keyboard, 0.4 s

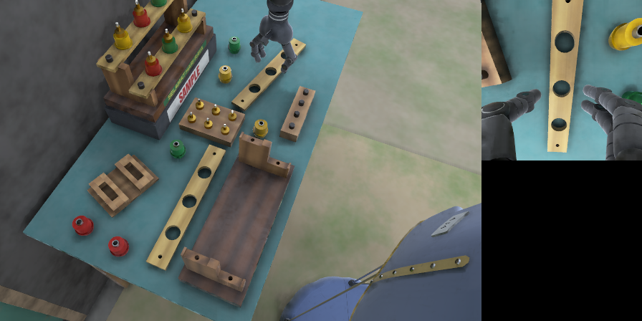R 124 876 905, 0 100 1, -80 -1 59, 75, tips 0 -49 177, 15 48 178, -15 48 178. Base. Camera 944, 2 86 50, 100 -2 0

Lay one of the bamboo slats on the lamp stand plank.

> f15
